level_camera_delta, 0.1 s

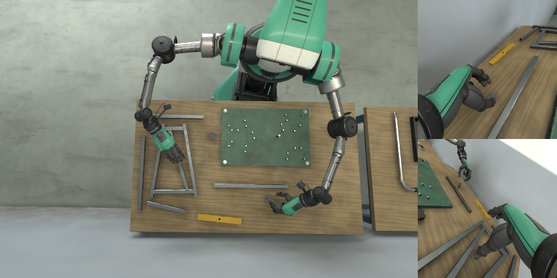R -149 1044 84, 26 90 -34, 56 -43 -71, 96, tips 15 -12 123, 21 106 124, 4 106 125, -13 107 122, -28 104 102. L 322 1103 -153, -38 90 20, 57 5 82, 36, tips 15 -22 124, 24 -72 125, 6 -73 125, -10 -40 66, -21 -39 60. Base. Camera 1200, 0 99 12, 100 0 0

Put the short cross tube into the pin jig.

R499500501500500500500t500500500i500500500m500500500r500500500l500500500 L499500500500500500500t500500500i500500500m500500500r500500500l500500500 B515531494
